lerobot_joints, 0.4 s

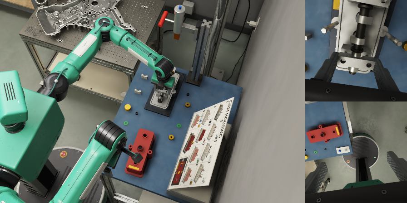R joints 126 15 -79 77 -57 115 -107, 501 -18 524, 0 0 -100, 0 -100 0, 110. L joints 73 83 -73 105 88 -90 111, 490 532 110, 0 0 -100, 100 -1 0, 63. Torso joints 626. Base. Camera 747 -351 1672, -16 45 -88, 94 34 1
{"right_j1.pos": 126.1, "right_j2.pos": 14.8, "right_j3.pos": -79.2, "right_j4.pos": 77.3, "right_j5.pos": -57.4, "right_j6.pos": 114.6, "right_j7.pos": -106.8, "right_grip.pos": 100, "left_j1.pos": 72.6, "left_j2.pos": 83.2, "left_j3.pos": -73.3, "left_j4.pos": 104.7, "left_j5.pos": 88.0, "left_j6.pos": -90.0, "left_j7.pos": 110.8, "left_grip.pos": 57, "t1.pos": 625.7, "forward.pos": 0.0, "left.pos": 0.0, "turn_left.pos": 0.0}

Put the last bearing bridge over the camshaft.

{"right_j1.pos": 126.1, "right_j2.pos": 14.7, "right_j3.pos": -79.3, "right_j4.pos": 77.2, "right_j5.pos": -57.5, "right_j6.pos": 114.6, "right_j7.pos": -106.9, "right_grip.pos": 100, "left_j1.pos": 71.7, "left_j2.pos": 83.0, "left_j3.pos": -73.7, "left_j4.pos": 104.3, "left_j5.pos": 87.5, "left_j6.pos": -88.7, "left_j7.pos": 110.7, "left_grip.pos": 48, "t1.pos": 625.6, "forward.pos": 0.0, "left.pos": 0.0, "turn_left.pos": 0.0}
